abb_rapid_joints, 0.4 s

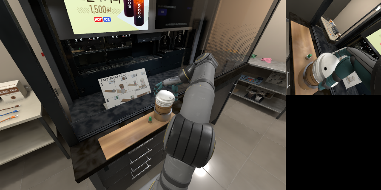R joints 69 5 8 79 45 99 -93, 332 -232 335, 13 6 -99, 78 60 14, 81, tips 13 -14 102, 18 89 104, 4 91 105. Torso joints 541. Base. Camera 13 109 651, 69 -46 -56, -55 -83 0
MoveAbsJ [68.8,5.2,8.0,78.7,44.7,99.1,-92.6], vmax, fine, tool0;
g_MoveTo 80.6;
Set_thumb [12.7,-13.6,101.8];
Set_index [17.8,89.3,104.2];
Set_middle [3.5,90.6,104.6];
Set_torso [540.8];
Set_base [0.0,0.0,0.0];

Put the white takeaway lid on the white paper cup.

MoveAbsJ [66.7,4.9,9.1,77.5,39.3,98.0,-90.1], vmax, fine, tool0;
g_MoveTo 75.5;
Set_thumb [11.9,-9.4,102.8];
Set_index [17.1,83.9,106.2];
Set_middle [3.2,87.4,105.5];
Set_base [0.0,-0.2,0.0];
